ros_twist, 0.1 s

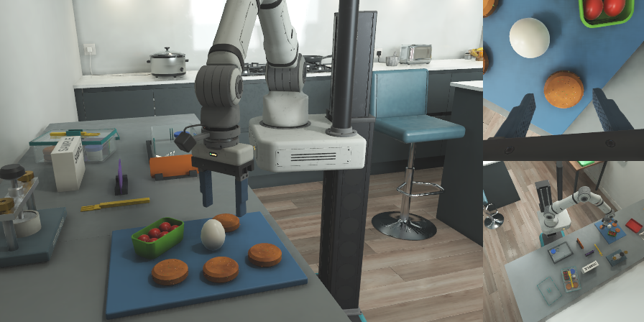R 277 558 60, -1 0 -100, 77 -64 0, 69. Base. Camera 291 1267 383, -7 -95 -32, -100 7 -2

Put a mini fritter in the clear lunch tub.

twist: {linear: {x: 0.001, y: 0.001, z: -0.025}, angular: {x: 0.00, y: 0.00, z: 0.00}}
gripper: {position: 0.069}
cmd_vel: {linear: {x: 0.000, y: 0.000}, angular: {z: 0.00}}
